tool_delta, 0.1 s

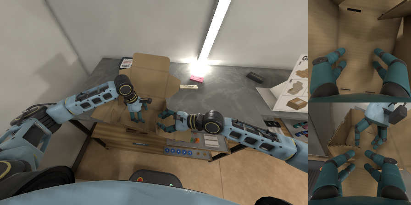R 38 475 249, -81 50 29, 13 -33 94, 21, tips 19 -18 131, 19 19 131, -19 19 131, -19 -19 131. L -70 516 310, 24 97 -3, -12 0 -99, 65, tips 18 41 131, 19 -41 131, -19 -41 131, -19 41 131. Base. Head 7 53. Camera 538, 0 80 61, 100 0 0

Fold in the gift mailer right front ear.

R502500505501500501501t499499500i500500499m500500500r500500500 L500500503500501500500t500500500i500500500m500497500r500502501 B500500500
